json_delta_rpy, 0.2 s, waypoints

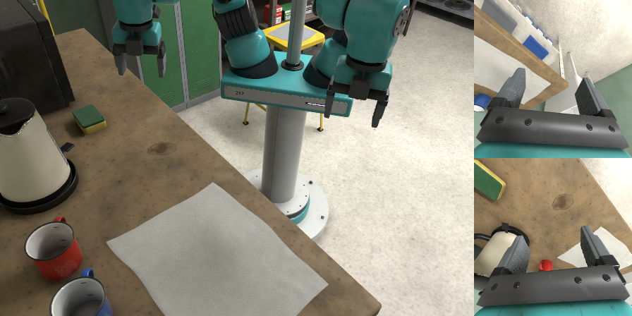R 604 -283 236, -1 -6 -100, -24 97 -5, 81. L 668 194 242, 5 -2 -100, 6 100 -1, 80. Camera 1312 131 679, -71 -19 -68, -26 97 0

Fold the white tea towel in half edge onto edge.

{"right": {"position": {"x": 30.9, "y": 4.8, "z": -6.1}, "rotation": {"roll": -3.2, "pitch": 1.6, "yaw": 14.0}, "grip": 0.79}, "left": {"position": {"x": 3.4, "y": -30.8, "z": -5.0}, "rotation": {"roll": -0.7, "pitch": -2.8, "yaw": -3.5}, "grip": 0.80}}
